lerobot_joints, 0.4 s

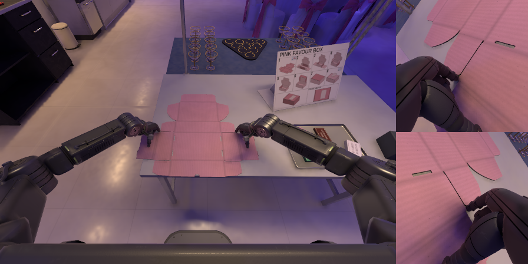R joints 47 45 -70 86 49 -47 23, 555 -212 792, -9 -4 -100, 92 37 -9, 62, tips 13 -11 103, 12 91 103, 5 36 63, -9 34 55, -18 33 51. L joints 47 44 -69 85 48 -48 25, 561 213 793, -9 4 -100, -94 34 9, 61, tips 13 11 103, 11 -89 104, 5 -36 63, -8 -34 55, -18 -32 50. Torso joints 752. Base. Head 0 53. Camera 128 0 1414, 60 0 -80, 0 -100 0
{"right_j1.pos": 47.2, "right_j2.pos": 45.3, "right_j3.pos": -69.9, "right_j4.pos": 86.2, "right_j5.pos": 49.0, "right_j6.pos": -46.6, "right_j7.pos": 23.2, "right_grip.pos": 77, "right_thumb_x.pos": 12.7, "right_thumb_y.pos": -10.6, "right_thumb_z.pos": 103.2, "right_index_x.pos": 11.5, "right_index_y.pos": 91.5, "right_index_z.pos": 102.6, "right_middle_x.pos": 5.2, "right_middle_y.pos": 36.5, "right_middle_z.pos": 62.5, "right_ring_x.pos": -8.6, "right_ring_y.pos": 34.1, "right_ring_z.pos": 55.4, "right_little_x.pos": -18.3, "right_little_y.pos": 32.6, "right_little_z.pos": 50.5, "left_j1.pos": 46.7, "left_j2.pos": 44.4, "left_j3.pos": -68.5, "left_j4.pos": 85.2, "left_j5.pos": 47.6, "left_j6.pos": -47.7, "left_j7.pos": 24.7, "left_grip.pos": 75, "left_thumb_x.pos": 12.7, "left_thumb_y.pos": 10.6, "left_thumb_z.pos": 103.2, "left_index_x.pos": 11.5, "left_index_y.pos": -88.7, "left_index_z.pos": 103.6, "left_middle_x.pos": 5.1, "left_middle_y.pos": -36.4, "left_middle_z.pos": 62.6, "left_ring_x.pos": -8.5, "left_ring_y.pos": -33.9, "left_ring_z.pos": 55.2, "left_little_x.pos": -18.2, "left_little_y.pos": -32.4, "left_little_z.pos": 50.1, "t1.pos": 752.2, "forward.pos": 0.0, "left.pos": 0.0, "turn_left.pos": 0.0, "pan.pos": 0.0, "tilt.pos": 52.9}

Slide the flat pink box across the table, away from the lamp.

{"right_j1.pos": 40.1, "right_j2.pos": 54.1, "right_j3.pos": -69.2, "right_j4.pos": 102.6, "right_j5.pos": 40.9, "right_j6.pos": -48.4, "right_j7.pos": 33.5, "right_grip.pos": 72, "right_thumb_x.pos": 12.5, "right_thumb_y.pos": -10.3, "right_thumb_z.pos": 103.3, "right_index_x.pos": 14.9, "right_index_y.pos": 84.7, "right_index_z.pos": 105.5, "right_middle_x.pos": 4.9, "right_middle_y.pos": 36.2, "right_middle_z.pos": 62.9, "right_ring_x.pos": -8.6, "right_ring_y.pos": 34.2, "right_ring_z.pos": 55.3, "right_little_x.pos": -18.1, "right_little_y.pos": 32.4, "right_little_z.pos": 50.7, "left_j1.pos": 40.8, "left_j2.pos": 53.4, "left_j3.pos": -69.7, "left_j4.pos": 101.7, "left_j5.pos": 41.2, "left_j6.pos": -48.6, "left_j7.pos": 33.3, "left_grip.pos": 74, "left_thumb_x.pos": 12.6, "left_thumb_y.pos": 10.4, "left_thumb_z.pos": 103.3, "left_index_x.pos": 14.1, "left_index_y.pos": -86.9, "left_index_z.pos": 104.8, "left_middle_x.pos": 4.9, "left_middle_y.pos": -36.3, "left_middle_z.pos": 62.8, "left_ring_x.pos": -8.5, "left_ring_y.pos": -34.1, "left_ring_z.pos": 55.1, "left_little_x.pos": -18.0, "left_little_y.pos": -32.4, "left_little_z.pos": 50.1, "t1.pos": 752.0, "forward.pos": -0.1, "left.pos": 0.0, "turn_left.pos": 0.0, "pan.pos": 0.1, "tilt.pos": 52.9}
